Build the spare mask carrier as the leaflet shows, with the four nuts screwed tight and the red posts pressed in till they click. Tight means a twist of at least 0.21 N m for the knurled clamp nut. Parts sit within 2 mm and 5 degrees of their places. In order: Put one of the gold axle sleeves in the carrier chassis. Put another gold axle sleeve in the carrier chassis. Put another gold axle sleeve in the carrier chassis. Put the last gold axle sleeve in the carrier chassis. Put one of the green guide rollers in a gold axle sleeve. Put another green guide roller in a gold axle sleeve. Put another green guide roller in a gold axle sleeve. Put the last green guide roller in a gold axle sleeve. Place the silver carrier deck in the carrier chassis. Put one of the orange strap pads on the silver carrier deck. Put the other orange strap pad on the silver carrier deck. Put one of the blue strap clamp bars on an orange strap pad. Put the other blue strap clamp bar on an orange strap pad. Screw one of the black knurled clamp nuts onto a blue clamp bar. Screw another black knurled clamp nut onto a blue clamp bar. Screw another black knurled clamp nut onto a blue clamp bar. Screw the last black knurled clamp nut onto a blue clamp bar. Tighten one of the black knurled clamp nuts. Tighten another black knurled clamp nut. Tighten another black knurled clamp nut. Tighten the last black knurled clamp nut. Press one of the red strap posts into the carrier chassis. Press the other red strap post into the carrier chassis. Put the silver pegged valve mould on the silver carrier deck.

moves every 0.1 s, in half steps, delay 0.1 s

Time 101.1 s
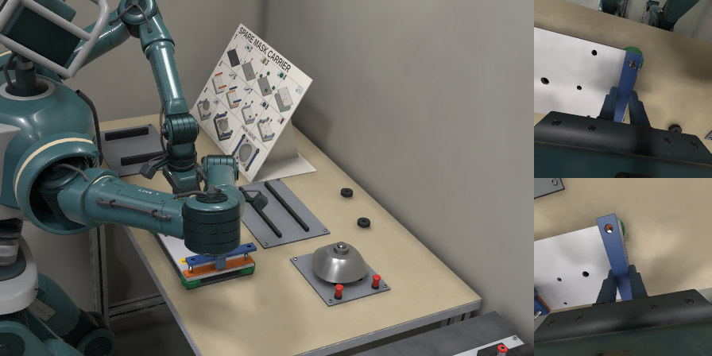C530 R487740576501600500545500410021e489666503 L465742619500600500457500590021e437645675

hold
R501502498
R504504495
R508504496
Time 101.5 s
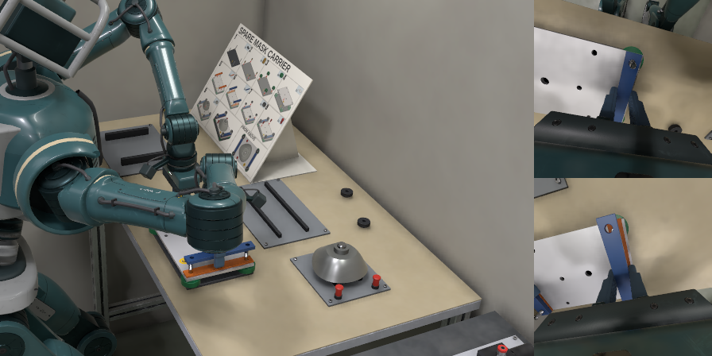C530 R486740576501600500545500411021e488666503 L465742619500600500457500590021e437645675

R508504499
hold
hold
R497504498
R489504494
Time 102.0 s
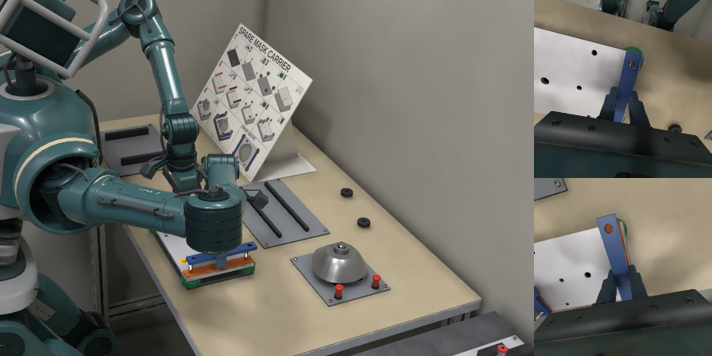C530 R487740576501600500545500411021e488666503 L465742619500600500457500590021e437645675

hold
hold
R503504500
R506504502
R506508502
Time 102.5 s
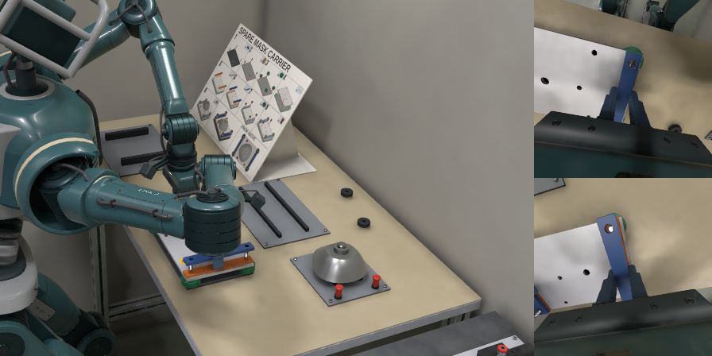C530 R486741576501600500545500411021e488666502 L465742619500600500457500590021e437645675

R506510502
R506514502
R506518502
hold
hold
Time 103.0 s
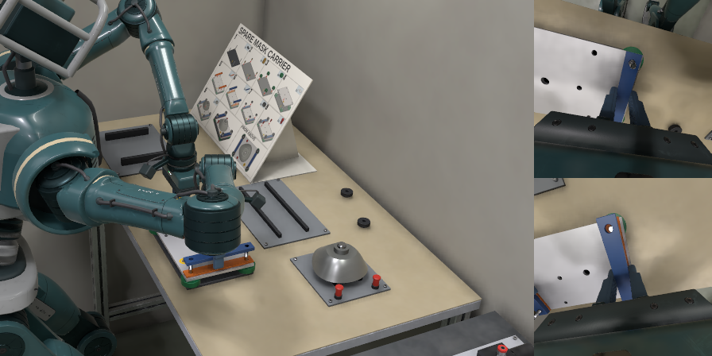C530 R486741576501600500545500411021e488667503 L464742619500600500457500590021e437645675

R507504501
R507490501
R508474499
R505464497
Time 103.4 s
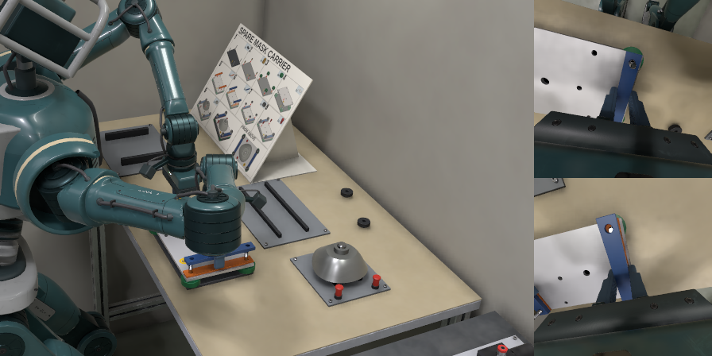C530 R487739576500600500545500411021e488666502 L465742619500600500457500590021e437645675

R512466494
R520470490
R527480485
R530488485
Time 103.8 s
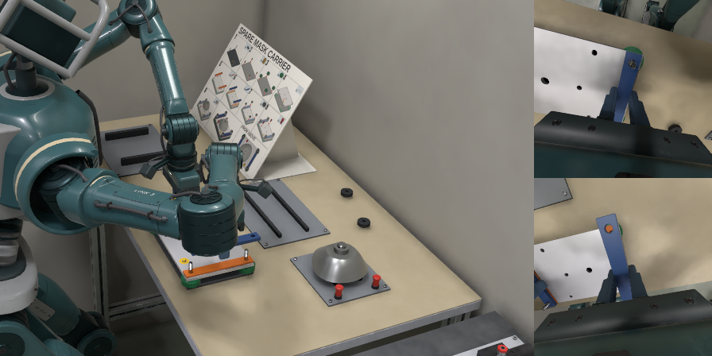C530 R491732573501600500545500410021e485665499 L465742619500600500457500590021e437645675

R519496489
hold
R500500500500500500500
hold
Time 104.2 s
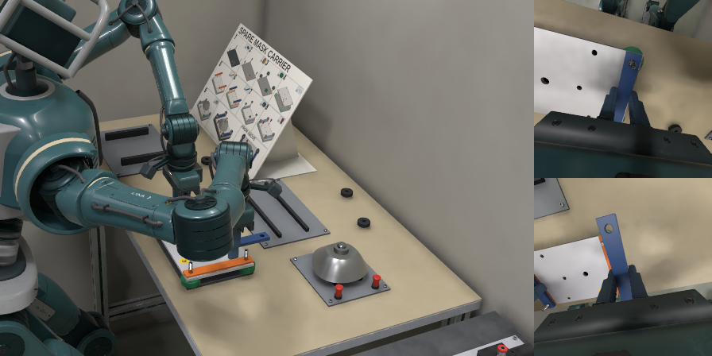C530 R493731572500600500545500411021e485666498 L465742619500600500457500590021e437645675

hold
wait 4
R487514510
R475526519e514496521
R475530519e514494521
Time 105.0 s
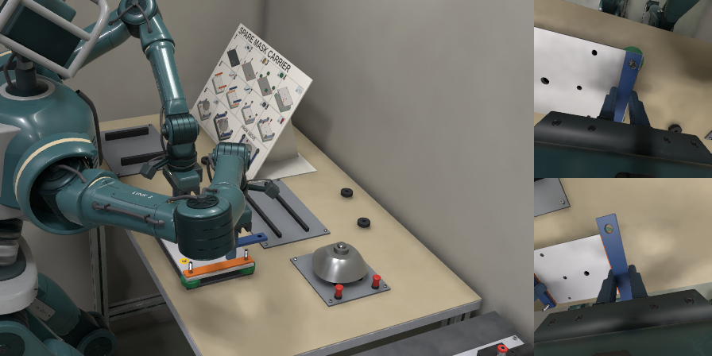C530 R491734574500600500545500410021e486665500 L465742619500600500457500590021e437645675

R482528516
R490524510500502500500
R498518503
R500512500
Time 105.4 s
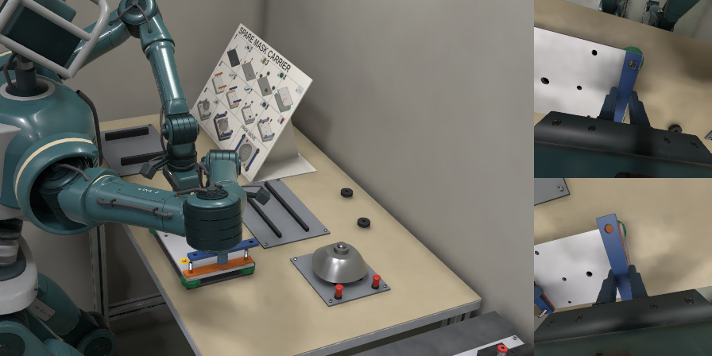C530 R488739576501600500544500410021e488666503 L465742619500600500457500590021e437645675

R501510498
R500508500
R500504500
R500504500
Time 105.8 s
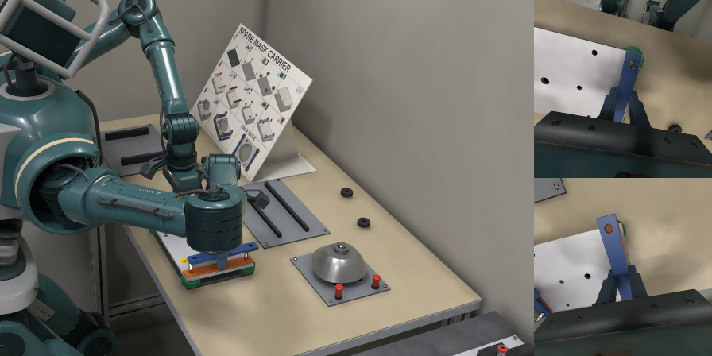C530 R488740576500600500544500410021e489666503 L465742619500600500457500590021e437645675

hold
hold
R500504500500500500510
R500504500500500500506
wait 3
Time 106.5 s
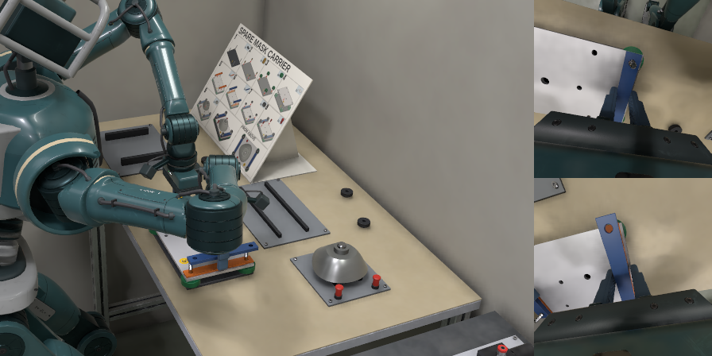C530 R488741576500600500544500410027e489666503 L465742619500600500457500590021e437645675

hold
R501494498
R500486500
R500482500
R500480500
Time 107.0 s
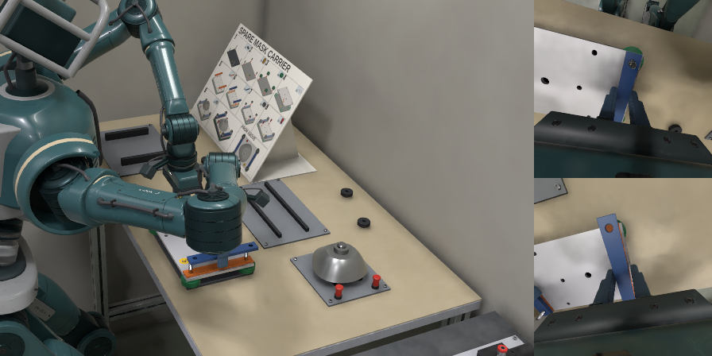C530 R488738576501600500544500410027e488666503 L465742619500600500457500590021e437645675

R500484500
hold
hold
hold
R502500501500500500473
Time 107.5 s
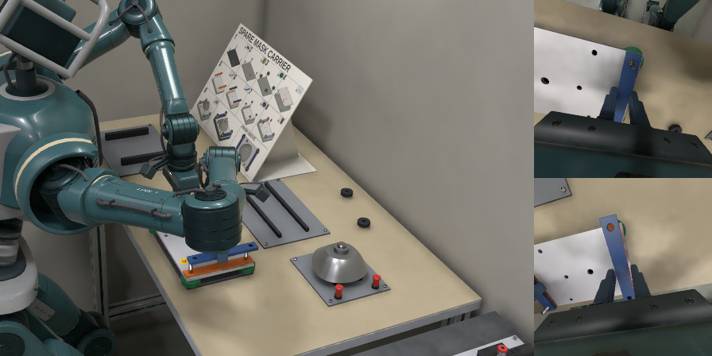C530 R488736576501600500544500410027e488665502 L465742619500600500457500590021e437645675

hold
hold
hold
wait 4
R500496500
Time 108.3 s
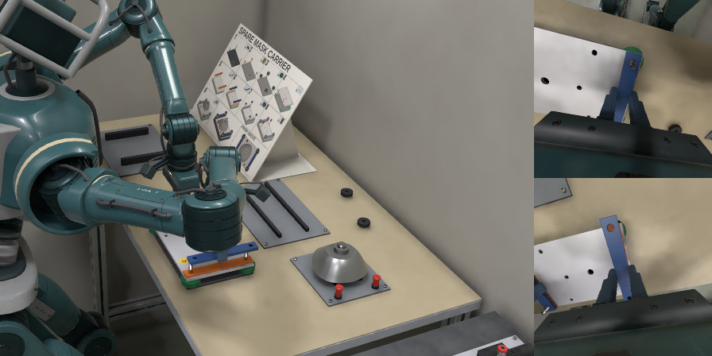C530 R488736576501600500544500410021e488665502 L465742619500600500457500590021e437645675

R498492499
R492490497
R485494493
R489500494
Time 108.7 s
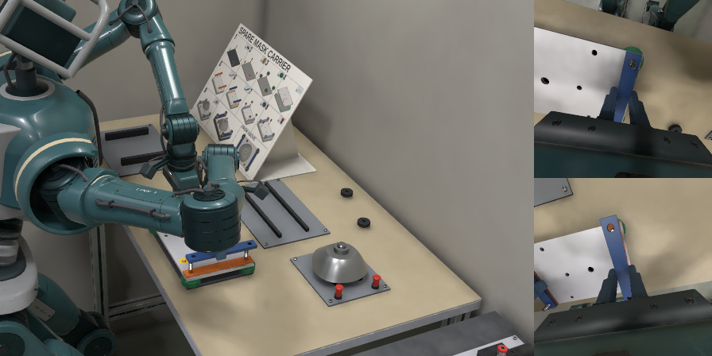C530 R486735575501600500544500410021e487665501 L465742619500600500457500590021e437645675

R497504498
R500508500
R500512500
R500514500
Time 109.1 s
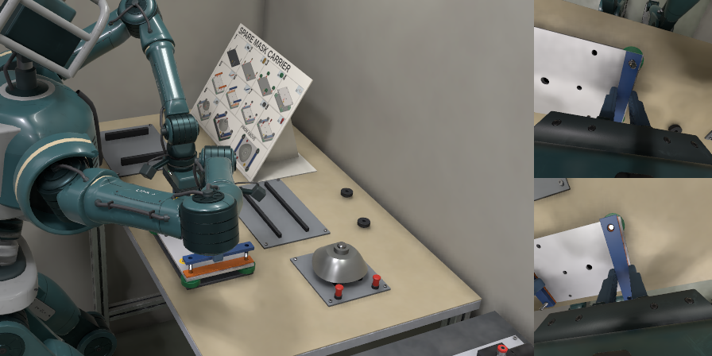C530 R486736575500600500544500410021e487666501 L465742619500600500457500590021e437645675

R500514500
R500514500
R502514501
R502518501
